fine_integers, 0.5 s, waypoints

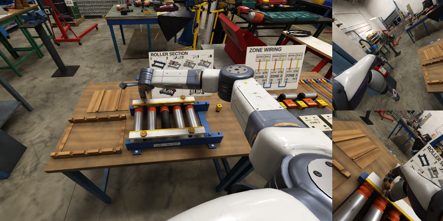R 699 -195 134, 1 1 -100, 98 -18 1, 23, tips 16 29 124, 25 65 126, 6 68 125, -10 41 58, -22 41 52. L 441 396 484, 42 0 -91, -91 0 -42, 96, tips 15 12 123, 21 -106 124, 4 -106 125, -13 -107 122, -28 -104 102. Base. Camera 122 -36 658, 61 -31 -72, -45 -89 0
69949,-19495,13445,-24146,-20089,-146,2254,1555,2906,12419,2468,6536,12558,622,6785,12531,-993,4121,5773,-2156,4078,5224,44106,39570,48427,-19790,19821,-4397,9600,1502,1198,12309,2111,-10567,12423,399,-10620,12530,-1255,-10690,12154,-2815,-10437,10222,0,0,0

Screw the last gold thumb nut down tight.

69854,-19620,13339,-30845,-6085,-4,841,1675,4140,12124,2260,5632,12256,599,5996,12296,-993,4200,5621,-2114,4059,5209,44090,39543,48447,-19786,19820,-4402,9600,1501,1196,12309,2111,-10563,12424,400,-10617,12531,-1256,-10692,12153,-2816,-10435,10223,-11,-23,-5
